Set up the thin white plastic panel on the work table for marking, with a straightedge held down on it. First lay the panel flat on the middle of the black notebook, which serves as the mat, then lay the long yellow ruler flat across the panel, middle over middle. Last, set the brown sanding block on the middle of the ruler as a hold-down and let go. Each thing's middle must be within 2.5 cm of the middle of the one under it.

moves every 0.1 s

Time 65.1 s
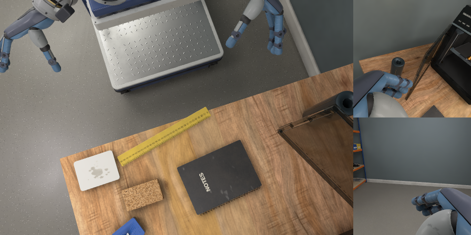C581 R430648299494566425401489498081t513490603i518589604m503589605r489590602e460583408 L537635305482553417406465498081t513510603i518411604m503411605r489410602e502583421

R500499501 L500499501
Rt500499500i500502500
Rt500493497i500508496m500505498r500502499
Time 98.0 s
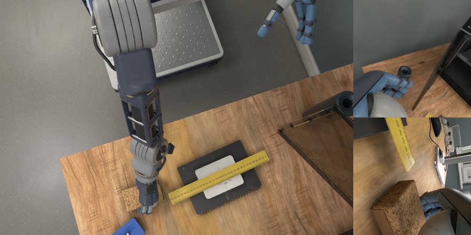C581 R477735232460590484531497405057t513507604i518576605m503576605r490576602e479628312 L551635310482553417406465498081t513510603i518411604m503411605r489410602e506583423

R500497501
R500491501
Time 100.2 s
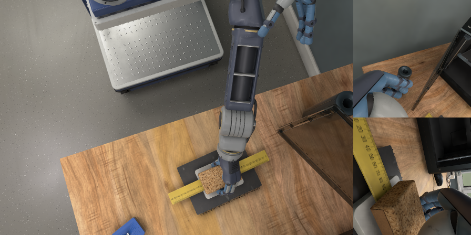C581 R533728245462590480541496409057t513507604i518576605m503576605r490576602e535652351 L552635310482553417407465498081t513510603i518411604m503411605r489410602e506583423

hold
hold
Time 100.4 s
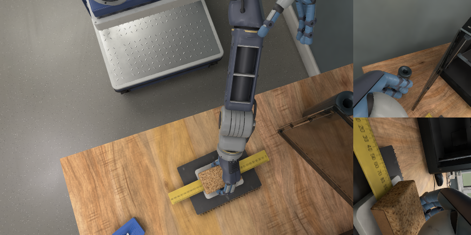C581 R533728245462590480541496409057t513507604i518576605m503576605r490576602e535652351 L552635310482553417407465498081t513510603i518411604m503411605r489410602e506583423

hold
R499500500t500513499i500493500m500496500r501498500
Rt500502500i500499500m500499500r500499500
Rt500498500i500502500m500502500r500502500
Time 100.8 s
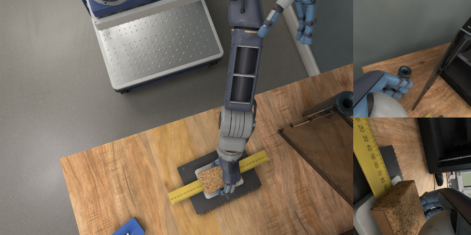C581 R533728245462590480541496409058t513506604i518576605m503576605r490577602e534652351 L552635310482553417407465498081t513510603i518411604m503411605r489410602e506583423

R499499501t500497500i500504500m500504500r500504500
R499498501t500490500i500508500m500508500r500506500
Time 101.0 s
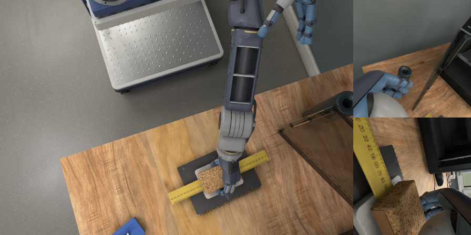C581 R533728245462590480541496409062t513504604i518578605m503578605r490578602e534652351 L552635310482553417407465498081t513510603i518411604m503411605r489410602e506583423

R500496501t500483498i500509500m500512500r500512500
R500488500t500487498
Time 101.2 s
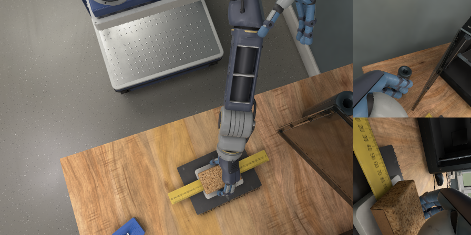C581 R533728245462590480541496409076t513496604i518585605m503584605r490584602e534652351 L552635310482553417407465498081t513510603i518411604m503411605r489410602e506583423

R499478501t500493499i500505499m500505500
R498468504
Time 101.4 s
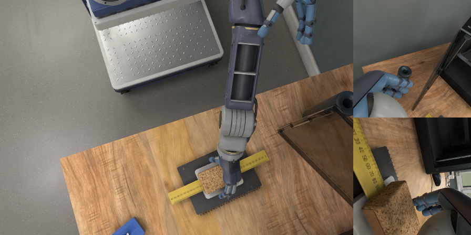C581 R532723245462590480540496409081t513489603i518588605m503590605r490590602e534649352 L552635310482553417407465498081t513510603i518411604m503411605r489410602e506583423

R496461509
R489461520
